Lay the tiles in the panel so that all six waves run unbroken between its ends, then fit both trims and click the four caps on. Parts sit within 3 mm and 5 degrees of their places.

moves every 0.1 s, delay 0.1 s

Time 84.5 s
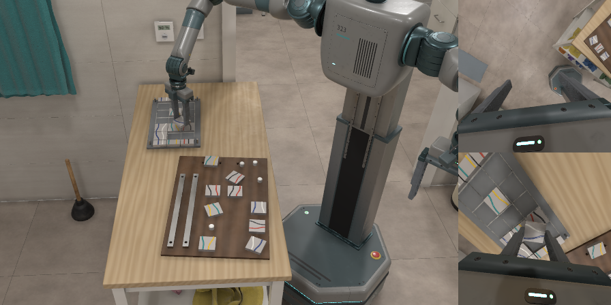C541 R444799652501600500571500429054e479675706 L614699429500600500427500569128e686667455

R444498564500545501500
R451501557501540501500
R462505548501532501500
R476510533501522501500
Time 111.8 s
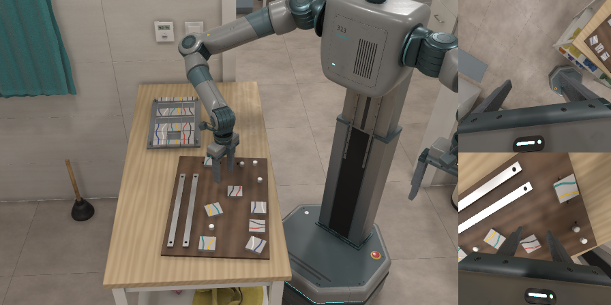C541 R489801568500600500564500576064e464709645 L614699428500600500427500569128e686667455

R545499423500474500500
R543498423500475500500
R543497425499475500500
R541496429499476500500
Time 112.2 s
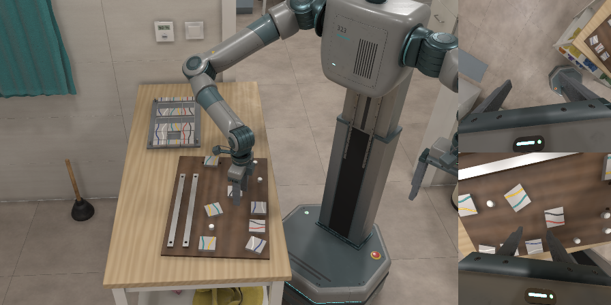C541 R505801537500600501535499594064e469714615 L614699428500600500427500569128e686667455

R535497440499479500500
R526499453499484500500
R515503471499490500500
R507506485499494500500
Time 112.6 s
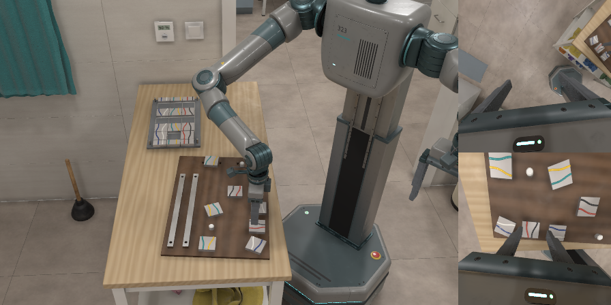C541 R517800516500600501512499599064e478714592 L614699428500600500427500569128e686667455

R502506495
R501504499
R500502501
hold
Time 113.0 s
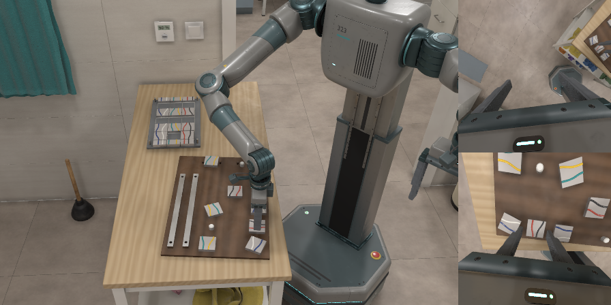C541 R518802514500600500508500600064e481715588 L614699428500600500427500569128e686667455

hold
hold
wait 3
R500499503
hold
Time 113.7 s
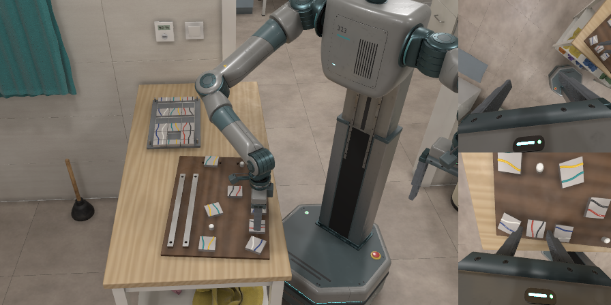C541 R517803514500600500508500600064e481715588 L614699428500600500427500569128e686667455

hold
hold
hold
R500504502500500500505
R500510503
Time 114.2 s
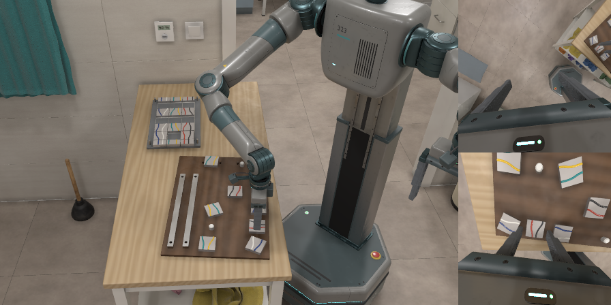C541 R517803514500600500508500600064e480715588 L614699428500600500427500569128e686667455

R500516503
R500518503500500500497
R500516502
R500513502
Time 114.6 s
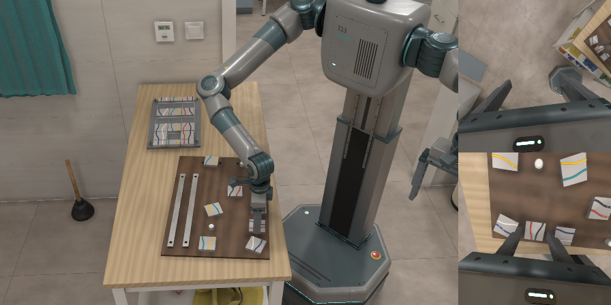C541 R517808514500600501508499600066e482718589 L614699428500600500427500569128e686667455

R499508502
R499504502
hold
hold
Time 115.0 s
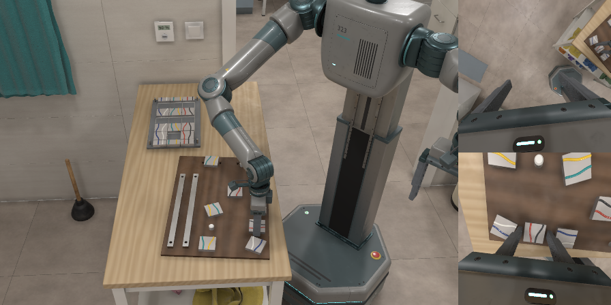C541 R517811515500600501508499600066e483719589 L614699428500600500427500569128e686667455

R500499501499500500480
hold
hold
hold
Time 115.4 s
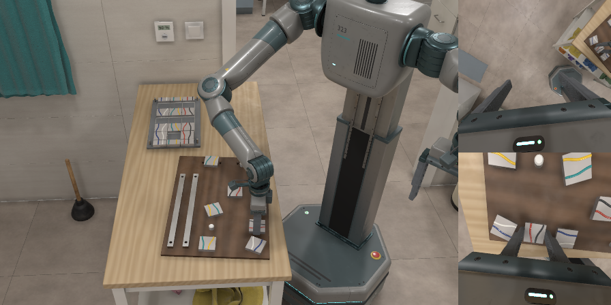C541 R517811515500600500508500600054e483719589 L614699428500600500427500569128e686667455

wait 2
R501493502
R500485503500500500500
R498475508500501500500
R494469516500504500500
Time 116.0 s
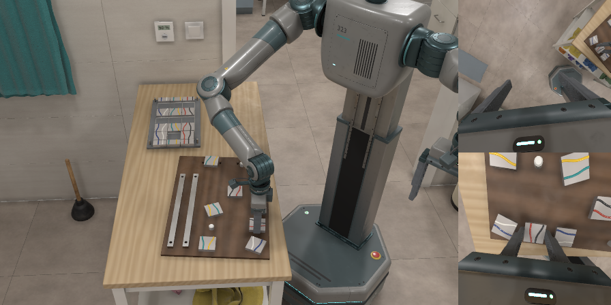C541 R517809515500600500508500600054e482719589 L614699428500600500427500569128e686667455

R485472532500508500500
R476480548500513500500
R470491564501517499500
R468499574501519499500
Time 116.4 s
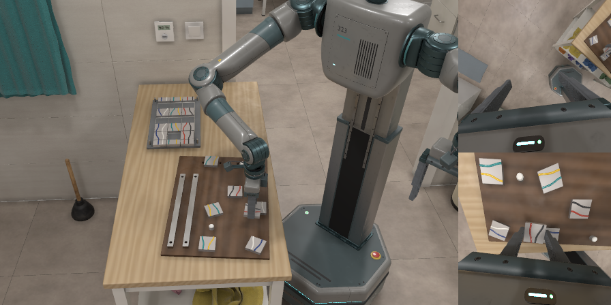C541 R512800526499600499519501598054e475714598 L614699428500600501427500569128e686667455

R466501579501520500500
R465500580500521500500
R465497579500521500500
R464497579500521500500e487481581
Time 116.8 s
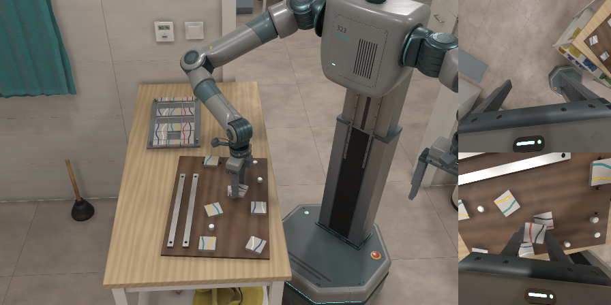C541 R501800552500600499542501591054e466713624 L614699428500600500427500569128e686667455

R465498578501520500500
R467500578501521500500
R467501578501521499500
R467500578500521500500
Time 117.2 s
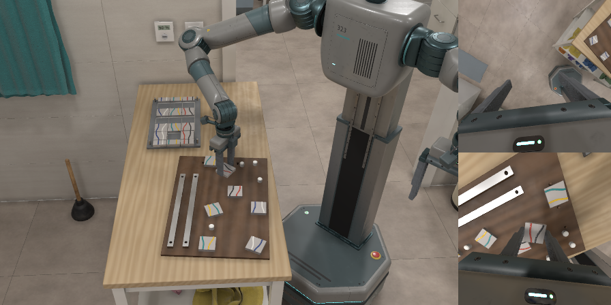C541 R491800575500600500560500580054e463707652 L614699428500600500427500569128e687667455

R468500579500520500500
R469499579500521500500
R469498579500521500500
R468497579501521500500
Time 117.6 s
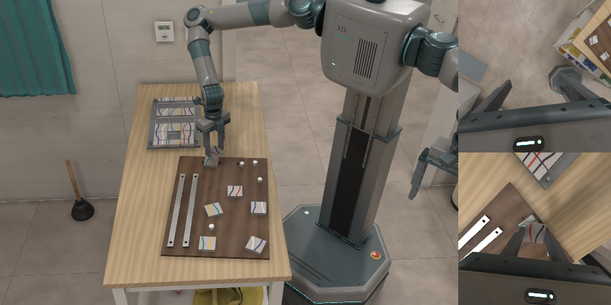C541 R478800606500600500580500560054e467697679 L614699429500600500427500569128e686667455

R466499578501520500500
R464501577500520500500
R464499576500521501500
R466497575500521501500
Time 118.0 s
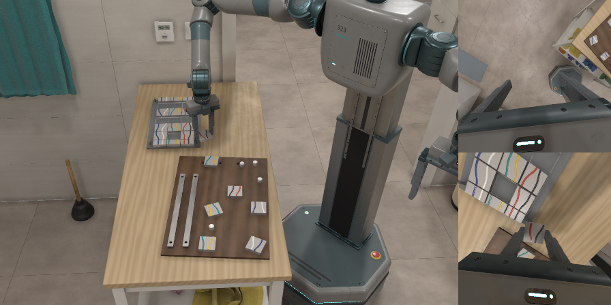C541 R467800632501600500592499539054e475684698 L614699429500600500427500569128e686667455

R467496576500521501500
R467498576500520500500
R470501568500517500500
R475504555501514500500
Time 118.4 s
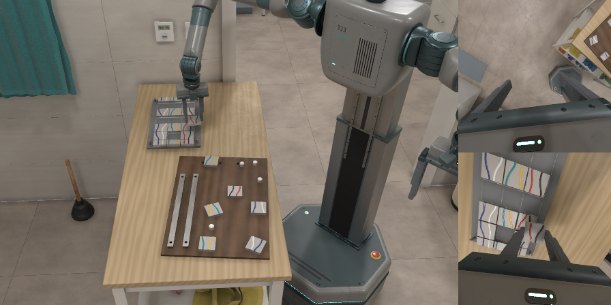C541 R456800658500600500599500515054e482672710 L614699429500600500427500569128e686667455

R483509536501510501500
R489512521501506501500
R494511510
R497508504
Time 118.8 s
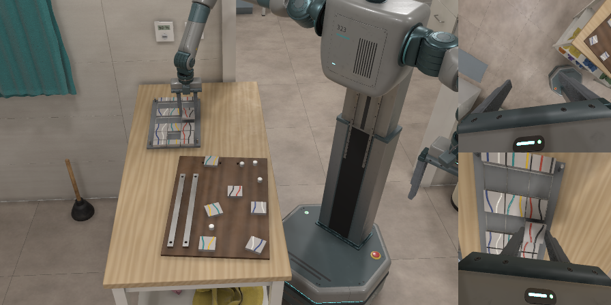C541 R450803670500600500600500504054e484669712 L614699429500600500427500569128e686667455

hold
hold
hold
hold
hold
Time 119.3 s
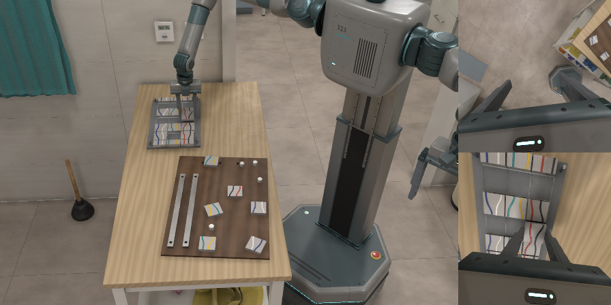C541 R449805671500600501600500504054e483670711 L614699429500600500427500569128e686667455

hold
hold
R502499499
hold
R502499499499500500500
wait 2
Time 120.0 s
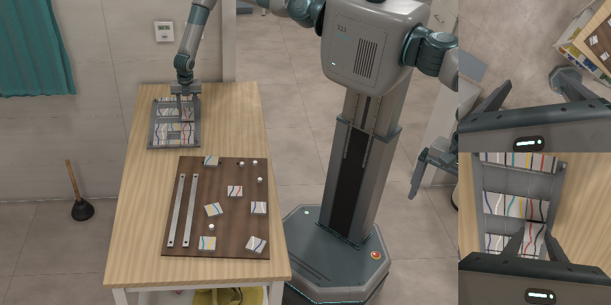C541 R449805670500600500600500504054e483670711 L614699429500600500427500569128e686667455

hold
R501502501
R500506502
R500511501
R499512500
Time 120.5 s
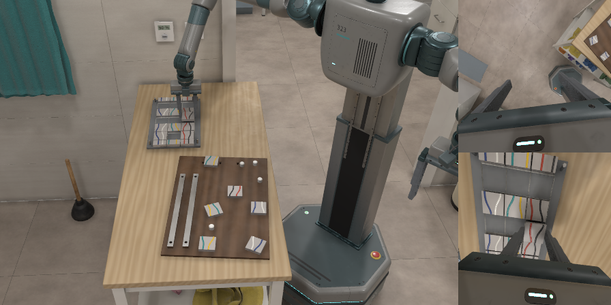C541 R450805671500600500600500504054e483671711 L614699429500600500427500569128e686667455

R500509499
R500505500
hold
R501500501500500500515
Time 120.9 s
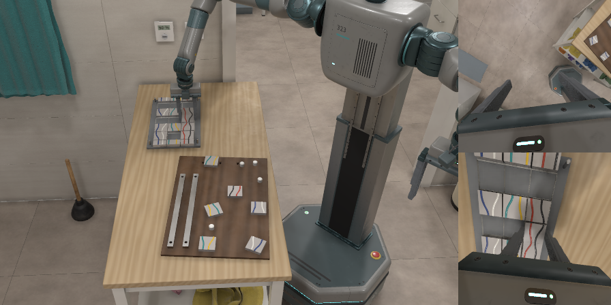C541 R449809671500600500600500504054e482673709 L614699429500600500427500569128e686667455

R501499500500500500508
R501499500
hold
hold
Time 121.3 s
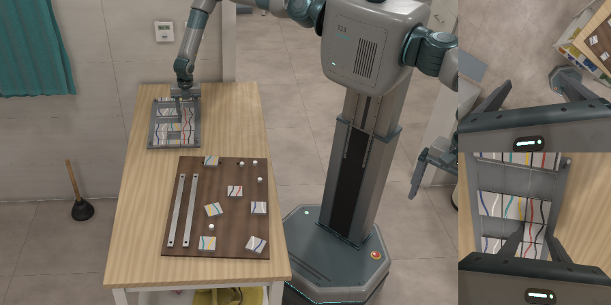C541 R449810671500600500600500504062e482674709 L614699429500600500427500569128e686667455

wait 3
R501493501
R502486500
R504478497500498500500
R507474491500495500504
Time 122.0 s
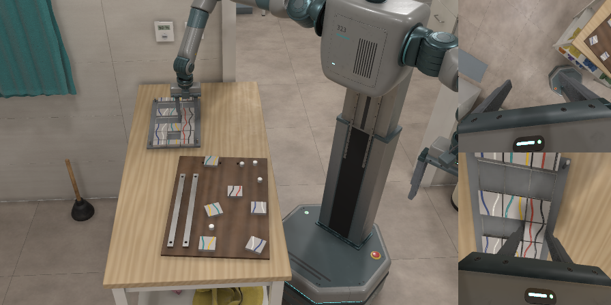C541 R449808671500600500600500504062e482672710 L614699429500600500427500569128e686667455

R513477476500486500500
R519484460500476500500
R525493443500466500500
R529499432500460500500
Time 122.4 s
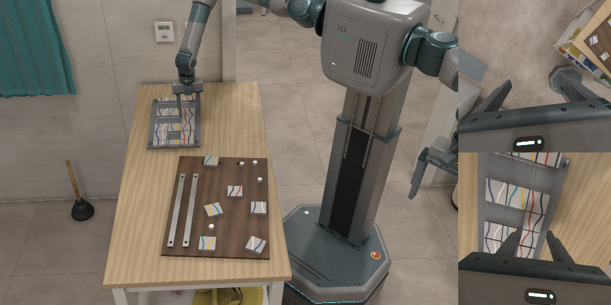C541 R453801664500600500598500518066e483669711 L614699429500600500427500569128e686667455

R530501428500458500500
R530500426500456500500e478533466
R531500425500456500500
R531499423500455500500
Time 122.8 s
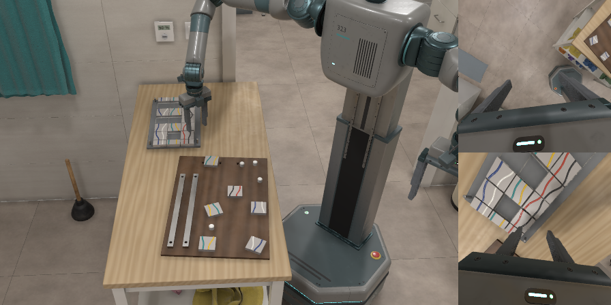C541 R461801643500600500583500556066e478679704 L614699428500600500427500569128e686667455

R532499424500456500500
R531499430500459500500
R527499439500465500500
R520501452500472500500
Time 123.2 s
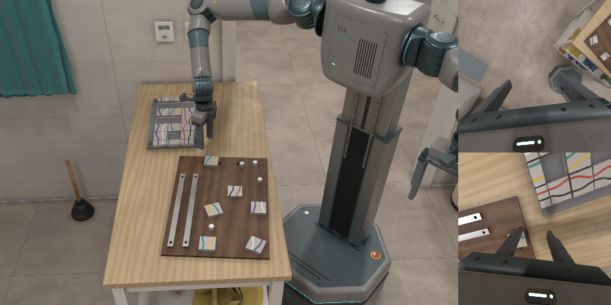C541 R470801617500600500543500590066e470691688 L614699428500600500427500569128e686667455

R512504469500482500500
R506506484499490500500
R503506494
R501504499
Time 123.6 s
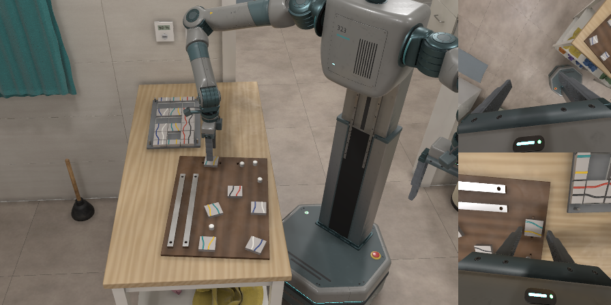C541 R477802601500600501512500599066e467697677 L614699428500600500427500569128e686667455

R501502500500499500500
hold
hold
hold
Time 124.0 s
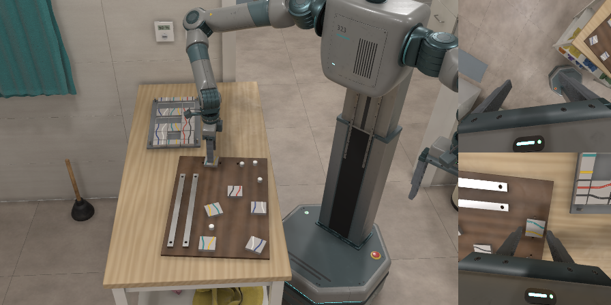C541 R477803600500600500511500599066e467698676 L614699429500600500427500569128e686667455

hold
hold
R501503502
R501508502
R501513502
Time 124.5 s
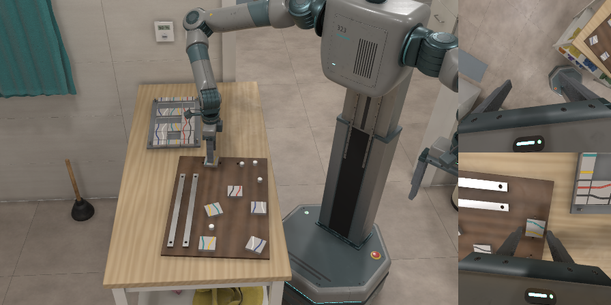C541 R477804600500600500511500599066e467698676 L614699428500600500427500569128e686667455

R500514502
R500513501
R500510501
R500506501e499501495
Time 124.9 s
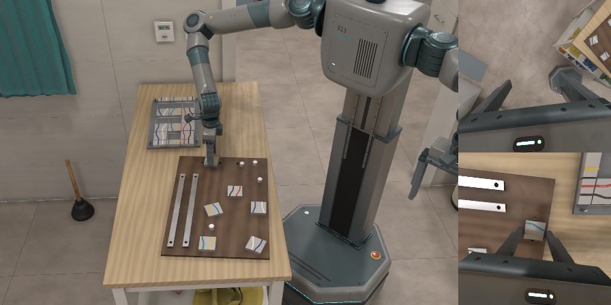C541 R477808600500600500511500599066e467700675 L614699428500600500427500569128e686667455

R499503501
hold
hold
hold
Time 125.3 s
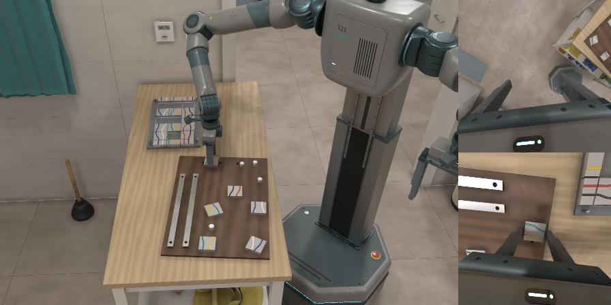C541 R477810601500600500511500599066e467701674 L614699428500600500427500569128e686667455

R501500501500500500480
hold
hold
hold
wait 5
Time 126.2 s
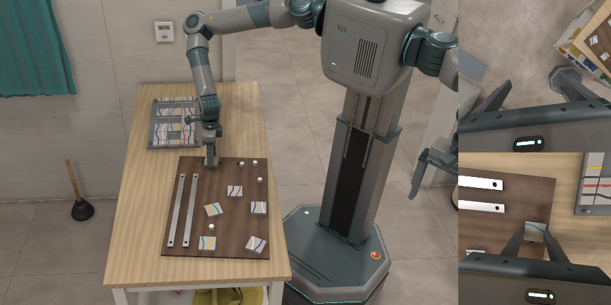C541 R477810600500600500511500599054e467701674 L614699428500600500427500569128e686667455

hold
R501493501
R500486502
R494475505
R486470512500499500500
R472474525500497500500
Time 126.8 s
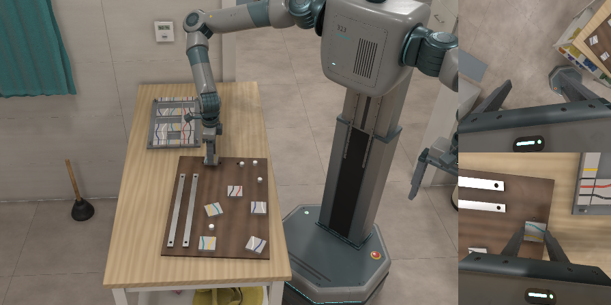C541 R476806601500600500511500599054e467699675 L614699428500600500427500569128e686667455

R458483539500496500500
R445492551499495500500
R439497557500494500500
R437499559500494500500
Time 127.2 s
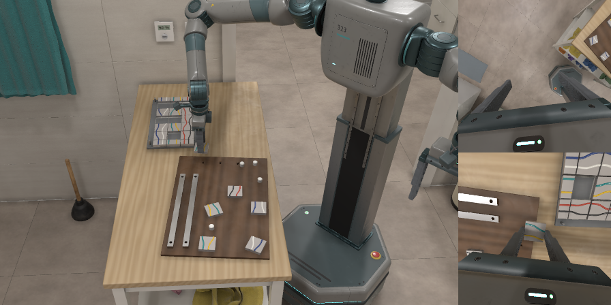C541 R464799612500600500506500600054e469690686 L614699428500600500427500569128e686667455

R439500557500494501500
R447502552500495501500
R457505545500495501500
R472509532
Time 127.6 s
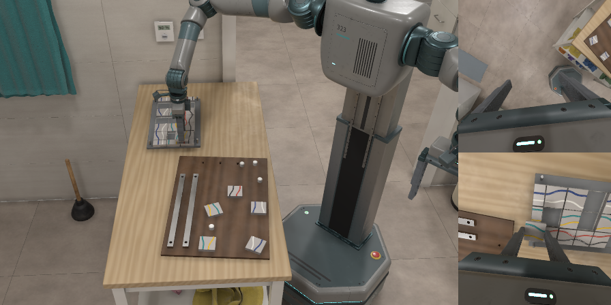C541 R444800631501600500499500600054e473683695 L614699429500600500427500569128e686667455

R483511519
R493509509
R498505504
hold
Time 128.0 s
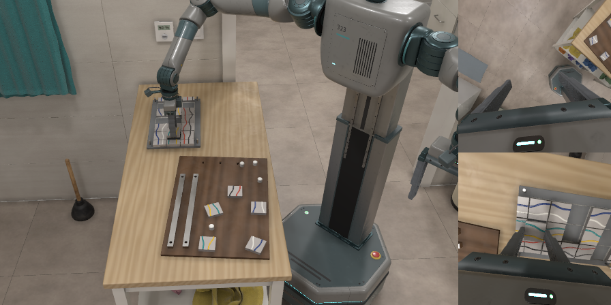C541 R436803640500600500497500600054e473683696 L614699429500600500427500569128e686667455

hold
hold
R501499500
hold
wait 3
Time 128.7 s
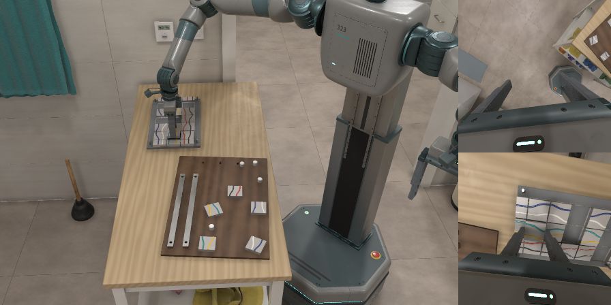C541 R436804640500600500497500600054e473684696 L614699429500600500427500569128e686667455

R501498500
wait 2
R501501500
R501504501500499500500
R501507501
R501508502
